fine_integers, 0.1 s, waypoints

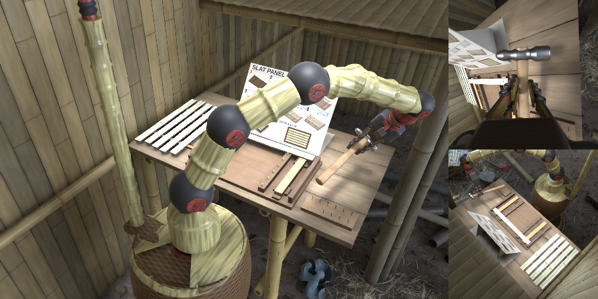R 606 -319 925, 9 53 -85, -14 -83 -53, 22. Base. Camera -522 -485 1713, 66 44 -61, 54 -84 -2
60630,-31860,92465,-25719,2200,-595,2196,0,0,0

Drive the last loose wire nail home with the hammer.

63320,-34450,90145,-28062,1282,-465,42,32,-18,-2
